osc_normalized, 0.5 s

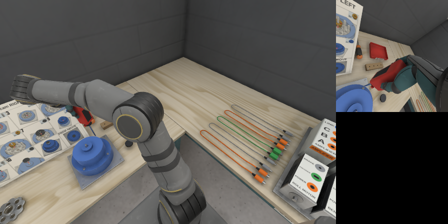R 541 85 249, 0 0 -100, 57 -82 0, 36, tips 15 15 104, 21 63 105, 6 63 105. Base. Camera 1 105 669, 52 -47 -71, -67 -75 0

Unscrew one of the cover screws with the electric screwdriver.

[0.000, -0.004, -0.009, 0.000, 0.000, 0.000, 0.48, 0.000, 0.000, 0.000, 0.000, 0.000, 0.000, 0.000, 0.000, 0.000, 0.000, 0.000, 0.000]
